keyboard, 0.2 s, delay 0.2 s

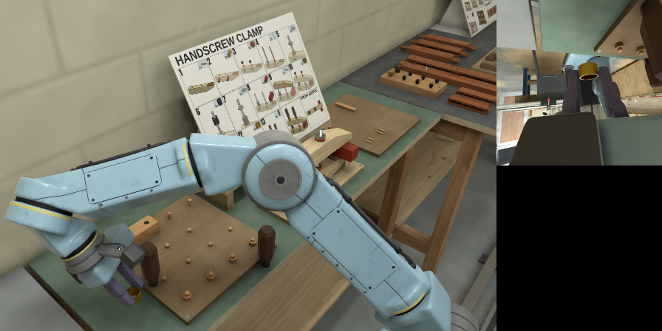R -187 571 462, 49 87 -9, 19 0 98, 24. Base. Camera 665, 0 57 82, 100 0 0

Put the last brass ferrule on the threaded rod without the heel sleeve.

> d32 r13 w27 x24
